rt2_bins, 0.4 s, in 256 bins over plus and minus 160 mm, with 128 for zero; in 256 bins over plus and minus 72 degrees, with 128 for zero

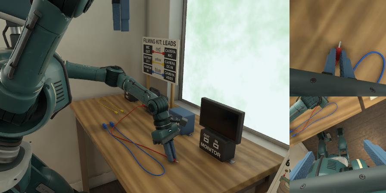R 322 -144 498, 0 0 -100, 0 -100 0, 110. L 515 -94 16, 18 -29 -94, -84 -54 0, 10. Base. Camera 204 -775 501, 27 91 -31, 96 -28 0

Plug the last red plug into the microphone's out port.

0 128 128 128 128 128 128 0 128 130 145 128 128 132 255 128 128 128
